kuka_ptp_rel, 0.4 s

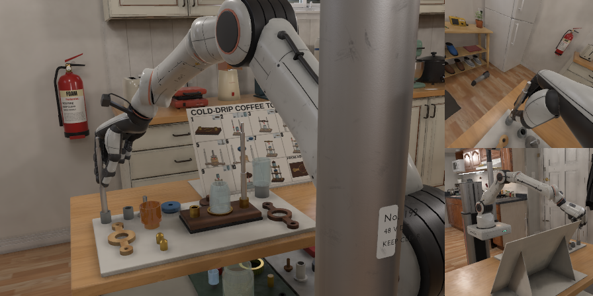R joints -12 42 69 25 41 -36, 808 285 138, -7 30 -95, 94 34 4, 0, tips 21 49 177, 23 78 178, 8 62 105, -14 57 93, -30 56 84. Torso joints 479. Camera -254 313 466, 92 -31 -25, -33 -94 -4

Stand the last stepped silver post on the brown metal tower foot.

PTP_REL {A1 0.07, A2 -1.28, A3 -1.15, A4 -2.47, A5 2.40, A6 1.54}
SET_thumb({thumb_x 0.4, thumb_y 3.7, thumb_z -1.2})
SET_index({index_x 0.5, index_y -3.5, index_z -1.1})
SET_middle({middle_x 0.3, middle_y 0.1, middle_z -5.6})
SET_ring({ring_x 0.1, ring_y -0.4, ring_z -5.3})
SET_little({little_x 0.6, little_y 1.1, little_z -3.4})
